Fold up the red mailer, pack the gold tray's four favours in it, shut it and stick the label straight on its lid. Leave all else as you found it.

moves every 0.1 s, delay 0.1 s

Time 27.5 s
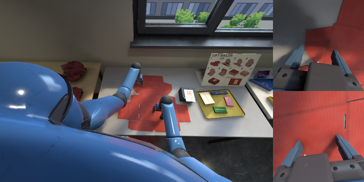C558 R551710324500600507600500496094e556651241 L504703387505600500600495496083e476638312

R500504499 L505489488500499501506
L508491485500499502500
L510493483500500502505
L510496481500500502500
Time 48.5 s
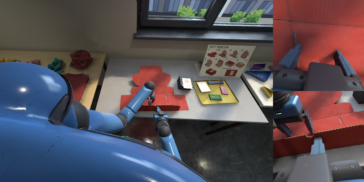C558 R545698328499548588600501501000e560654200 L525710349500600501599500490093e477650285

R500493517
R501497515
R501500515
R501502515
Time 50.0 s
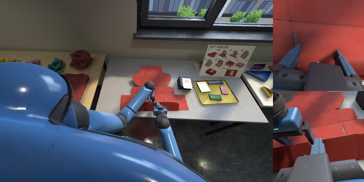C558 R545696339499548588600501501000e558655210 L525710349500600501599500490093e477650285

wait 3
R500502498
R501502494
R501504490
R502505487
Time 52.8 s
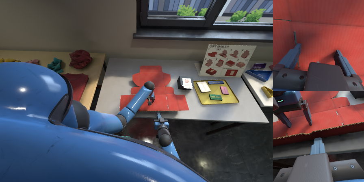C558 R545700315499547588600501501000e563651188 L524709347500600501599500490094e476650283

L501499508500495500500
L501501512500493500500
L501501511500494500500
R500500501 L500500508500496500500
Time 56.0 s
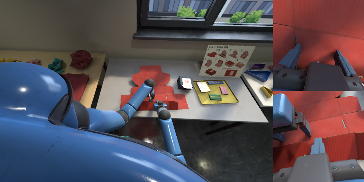C558 R546701344499566575600500501000e557655222 L525710355500600502600500501093e479649290

hold
hold
hold
hold
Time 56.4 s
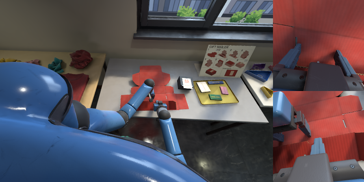C558 R546702344499566575600500501000e557655222 L525710355500600501600500501093e479649290

hold
hold
R501500500501500500500
R501493499503500500500
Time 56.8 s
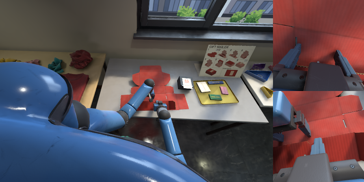C558 R546702344499566575600500501000e557655222 L525710355500600501600500501093e479649290

R501491497503500500500
R501493496503500500500
R501497494
R501500491501500500500
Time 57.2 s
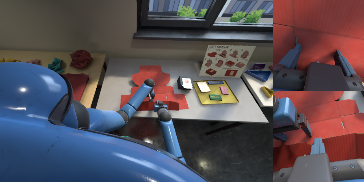C558 R546698341499563578600500501000e557655217 L525710354500600501600500501093e479648289

R501504487
R502505485
R502504484
R501503485
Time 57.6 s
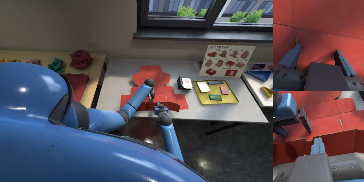C558 R547698336499562579600500501000e558655211 L525710354500600501600500501093e479648289

R500500485499500500500
R500498485498500500500
R500499487497500500500
R500500488496500501500
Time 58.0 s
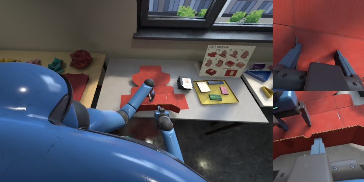C558 R547697328499563578600500501000e559654204 L525710354500600501600500501093e479648289

R500500488496500501500
R500501488496500500500
R500502490496500500500
R501503491496500500500
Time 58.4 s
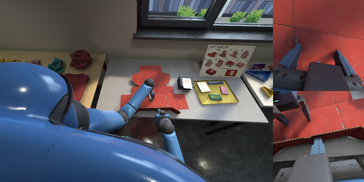C558 R547697322499567574600500501000e560653200 L525710354500600501600500501093e479648289

R501503496
R500502500
hold
R501501502
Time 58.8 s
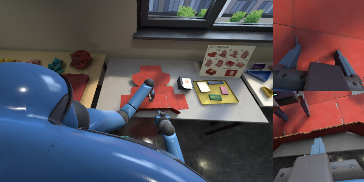C558 R547698319499569572600500501000e560653198 L525710354500600501600500501093e479648289

L499510500501500500500
L498499501503500500500
L496486503505500500500
L495475505506499500500
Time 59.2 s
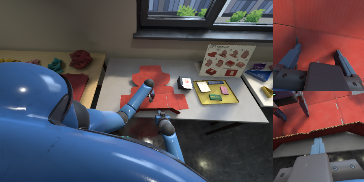C558 R546698318499570572600501501000e559653197 L524707354500600505600500501094e477649286

L493471504506499500487
L491474506506499498500
R500499499 L489478509506499497473
R502492500499500500500 L487481512507499495500
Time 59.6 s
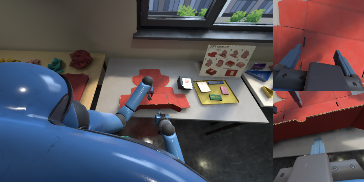C558 R547697318499569572600500501000e560653197 L520696357502599514600497503077e475651284

R504484501498500500500 L485481515508498492477
R505480501497500500500 L483482516508498489500
R505478500497500500514 L481483517508499487486
R504478500497499500500 L479485518508499485500
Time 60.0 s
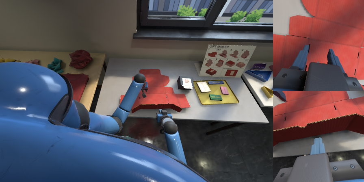C558 R548690318499572570600501501000e559653198 L514689363515596524599484504048e470652281

R504480501497499499527 L479487519507499484486
R504482502496500499500 L480488521505499484500
R503485502495500500537 L481489523504499484487
R501490503495500500500 L482489524503500485500
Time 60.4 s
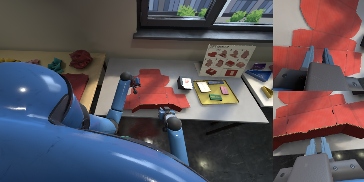C558 R550682319499575566600500502025e558654202 L505683372537587533592460503020e464653278

R500492505495500500522 L483489524502501486487
R499493507494500500500 L485490524501501487500
R499494511494500500514 L486490526500500487500
R498495516493500500500 L487490527500501487500
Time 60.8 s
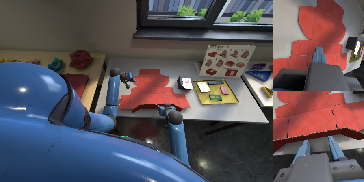C558 R550678321499581559600500502060e557655209 L497678383555576535581441501000e461652284

R497496520492500500514 L488492527500501487500
R496496522492500500500 L488494527499501487500
R496497523492500500513 L488495527499501487500
R495497523492500500500 L488495526499501488500
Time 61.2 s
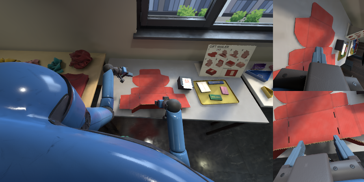C558 R548676331499588548600500502094e556654229 L491674396572562533565424500000e456647298

R495497522493500500500 L489495525499502488500
R495498521493500500500 L491495525499502488500
R495499520493500500500 L492496525498502489500
R497499512 L493498524497503489500
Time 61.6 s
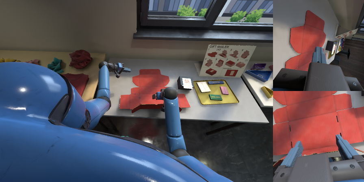C558 R546675340499592539600501502094e554651241 L487673406582550530552415500000e452641308

R499499504 L493498522497502490500
L496499512499501495500
hold
hold
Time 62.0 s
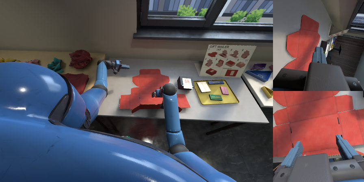C558 R546675342499593537600501502094e554649246 L485672413588541526542409501000e448630321

hold
L500500500
hold
R500500499
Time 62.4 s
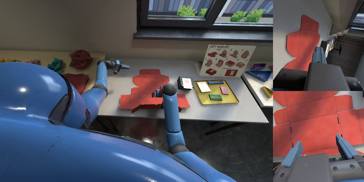C558 R546675342499593537600501502094e554649246 L485672414587541526542409501000e448631322

R499500498 L499499499
hold
hold
hold
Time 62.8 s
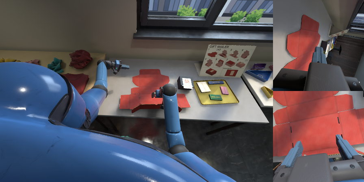C558 R545675342499593537600501502094e554650246 L485672413587541526542409501000e448631321

hold
R500502500 L500501500
R500507500e500507501 L500506500e500506501
R500513500e500515501 L500513500e500515500
R500519500e500520501 L500520500e500520500
